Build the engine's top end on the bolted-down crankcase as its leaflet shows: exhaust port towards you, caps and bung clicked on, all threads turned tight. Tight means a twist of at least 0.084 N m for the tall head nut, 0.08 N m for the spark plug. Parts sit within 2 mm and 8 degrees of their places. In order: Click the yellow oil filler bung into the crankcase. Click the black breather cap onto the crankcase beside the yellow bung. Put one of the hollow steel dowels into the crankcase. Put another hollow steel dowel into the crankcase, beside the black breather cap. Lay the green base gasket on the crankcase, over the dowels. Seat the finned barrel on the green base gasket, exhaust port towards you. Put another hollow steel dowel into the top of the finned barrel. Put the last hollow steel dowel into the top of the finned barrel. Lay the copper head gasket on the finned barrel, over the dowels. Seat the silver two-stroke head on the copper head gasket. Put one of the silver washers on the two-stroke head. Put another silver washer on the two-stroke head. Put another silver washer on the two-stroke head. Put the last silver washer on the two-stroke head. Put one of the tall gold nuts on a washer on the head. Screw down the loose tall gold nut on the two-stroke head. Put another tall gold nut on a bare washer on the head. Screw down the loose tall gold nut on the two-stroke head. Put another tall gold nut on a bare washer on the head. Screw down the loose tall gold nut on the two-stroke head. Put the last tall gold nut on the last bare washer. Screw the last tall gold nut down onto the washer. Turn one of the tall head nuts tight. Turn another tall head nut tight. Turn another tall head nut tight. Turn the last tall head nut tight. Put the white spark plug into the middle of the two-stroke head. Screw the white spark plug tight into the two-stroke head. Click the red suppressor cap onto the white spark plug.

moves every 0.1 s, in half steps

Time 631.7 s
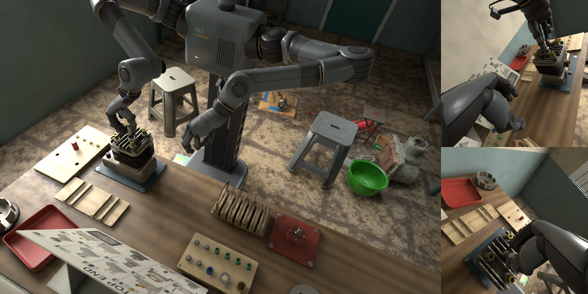C545 R436653414527596496405527512021t517528624i525566625m506566624r487540567e408568487 L498645395500600500586500552047t517485624i526422625m506422625r487460566e607585429

R501498496503402499500
R503500497500400500500e475502535
R505500498500402500500
R505498498501402498500
R503500497501400498500e478508534
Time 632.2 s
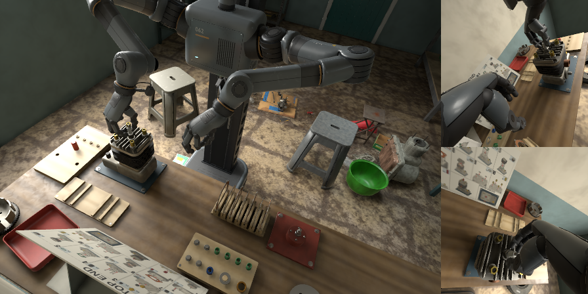C545 R437652414518596521434527430021t517528624i525566625m506566624r487540567e401569496 L498645395500600500586500552047t517485624i526422625m506422625r487460566e607585429

R504500500501402498500
R504500500501400498500
R504500501501400498500e488508519
R504500501501408498500
R502500501500444500500
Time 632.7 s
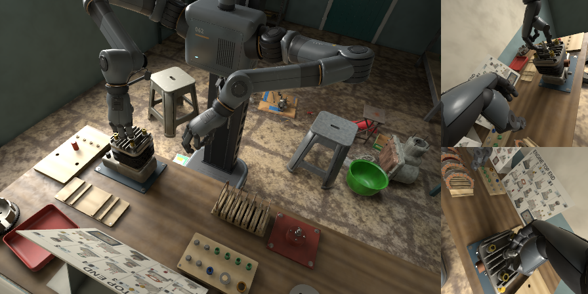C545 R437652415496596527512528405021t517528624i525566625m506566624r487540567e398571502 L498645395500600500586500552047t517485624i526422625m506422625r487460566e607585429

R500500500498480499500
hold
hold
R502500501t500503500i500497500m500497500
R504502500501502498500t500506500i500495500m500495500
hold
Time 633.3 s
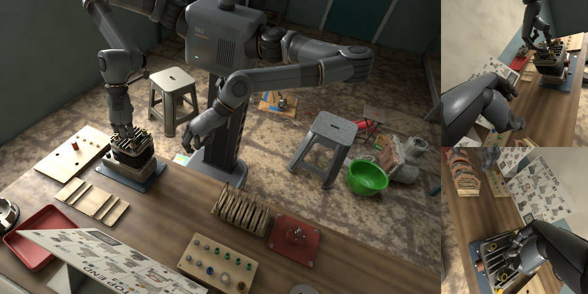C545 R437652415495596526515527405019t517529624i525564625m506564625r487540567e397572502 L498645395500600500586500552047t517485624i526422625m506422625r487460566e607585429

Rt500505500i500495500m500495500
Rt500505500i500495500m500495500
R499500502500508500500t500503500i500495500m500495500
R497500501500542500500t500500499i499495500m500495500
R496500499500578500500t500502499i500499499m500499499e509488493
